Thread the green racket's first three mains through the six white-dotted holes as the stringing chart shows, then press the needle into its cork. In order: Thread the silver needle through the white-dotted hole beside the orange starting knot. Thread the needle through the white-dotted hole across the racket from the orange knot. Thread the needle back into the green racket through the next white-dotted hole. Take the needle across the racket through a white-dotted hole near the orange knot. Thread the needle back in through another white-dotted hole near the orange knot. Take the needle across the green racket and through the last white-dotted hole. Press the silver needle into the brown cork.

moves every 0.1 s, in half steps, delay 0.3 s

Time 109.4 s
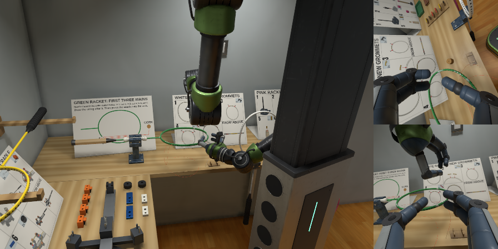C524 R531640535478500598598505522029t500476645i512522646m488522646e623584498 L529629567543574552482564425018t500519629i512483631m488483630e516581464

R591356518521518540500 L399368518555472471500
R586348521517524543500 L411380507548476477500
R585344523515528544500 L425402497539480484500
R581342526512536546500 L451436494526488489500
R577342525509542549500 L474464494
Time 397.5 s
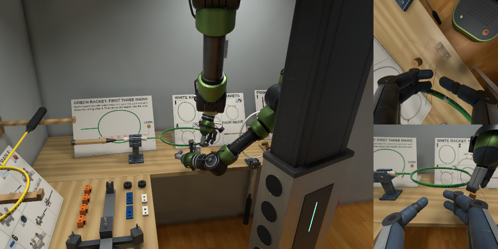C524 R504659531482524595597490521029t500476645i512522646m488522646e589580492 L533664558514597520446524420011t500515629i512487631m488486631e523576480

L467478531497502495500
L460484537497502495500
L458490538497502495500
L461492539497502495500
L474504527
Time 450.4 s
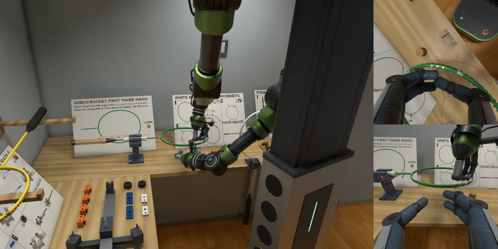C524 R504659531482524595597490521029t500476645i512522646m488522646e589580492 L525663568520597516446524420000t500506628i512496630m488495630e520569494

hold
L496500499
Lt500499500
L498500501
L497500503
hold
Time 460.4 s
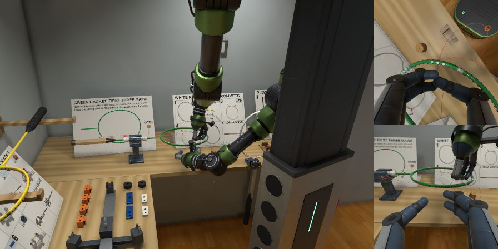C524 R504659531482524595597490521029t500476645i512522646m488522646e589580492 L523662568515597519446524419000t500504629i512496631m488496631e520570493

L498500501
L496500501
L494500502
L495500503
L493498504
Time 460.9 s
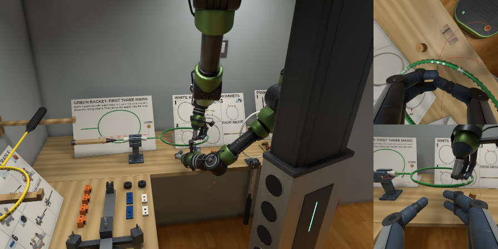C524 R504659531482524595597490521029t500476645i512522646m488522646e589580492 L523662569515597519446524419000t500504629i512496631m488496631e520570493

L495498503
L494498502
hold
hold
hold
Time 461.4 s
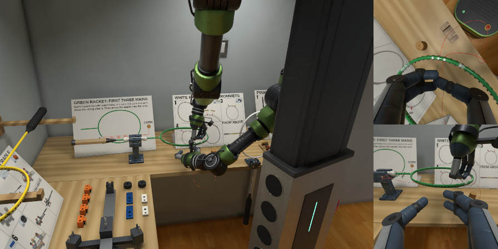C524 R504659531482524595597490521029t500476645i512522646m488522646e589580492 L522662570515597519447524419000t500504629i512496631m488496631e520569494

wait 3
L504498499502500501500
L506498500504500501500
L509496502507500502500
L508496500
L508496498
L507496496
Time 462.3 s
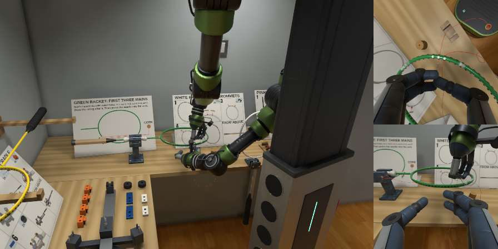C524 R504659531482524595597490521029t500476645i512522646m488522646e589580492 L522662570515597519446524419000t500504629i512496631m488496631e520569494

L507498494
L507498494
L507500494
L507500496
L507500496
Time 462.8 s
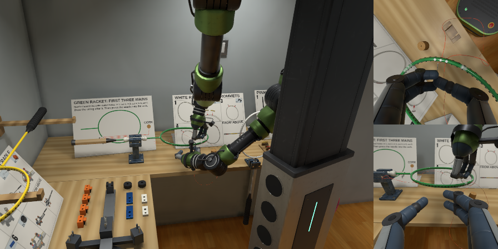C524 R504659531482524595597490521029t500476645i512522646m488522646e589580492 L523662570514597522446526420000t500504629i512496631m488496631e520570492

L509500496
L509498494
L509498494
L507498494
L507498494
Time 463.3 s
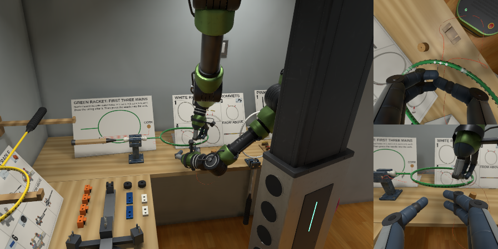C524 R504659531482524595597489521029t500476645i512522646m488522646e589580492 L524662569514597522446526420000t500504629i512496631m488496631e521571491

L507498494
L507498494
L507498494
L507498494
L507498494
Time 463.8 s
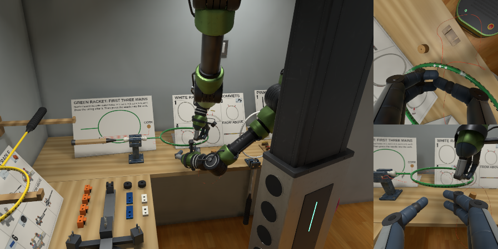C524 R504659531482524595597490521029t500476645i512522646m488522646e589580492 L525662569514597522446526420000t500504628i512496631m488496631e521571490

hold
L507498494
Lt500499500i500501499m500501499
hold
L501498498
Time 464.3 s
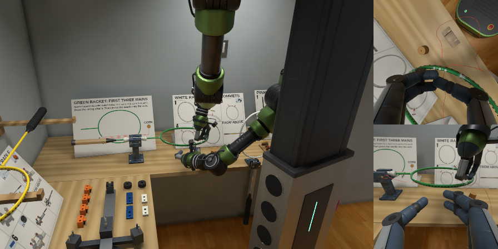C524 R504659531482524595597489521029t500476645i512522646m488522646e589580492 L526662568514597522446526420000t500504628i512496631m488496631e521572490

Lm500502499
Li500502499
hold
hold
hold
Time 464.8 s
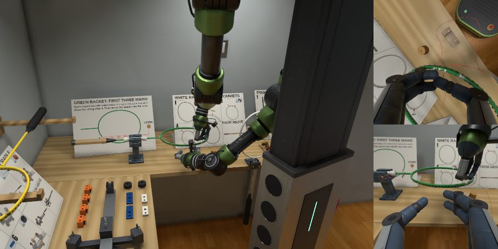C524 R504659531482524595597489521029t500476645i512522646m488522646e589580492 L526662568514597522446526420000t500504629i512496631m488496631e521572489

hold
L499500498
hold
L496500501
L492498502i500501499
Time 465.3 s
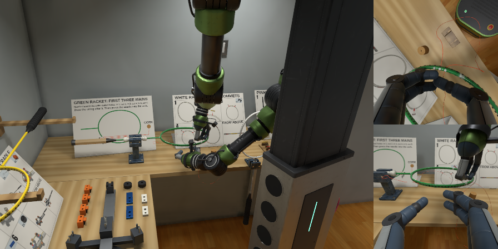C524 R504659531482524595597489521029t500476645i512522646m488522646e589580491 L526662568514597522446526420000t500505629i512496631m488496631e521572489

L487498505t500498499i500502499
L485498506
L485500506
L486500504
L490500501
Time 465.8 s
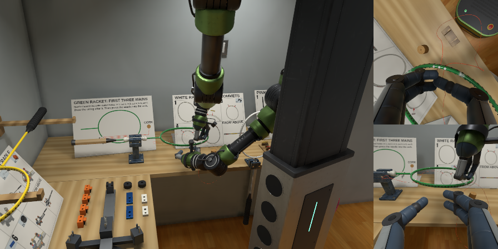C524 R504659531482524595597490521029t500476645i512522646m488522646e589580491 L525662568514597522446526420000t500505629i512496631m488496631e521571490

hold
hold
hold
hold
L498500501508500500500
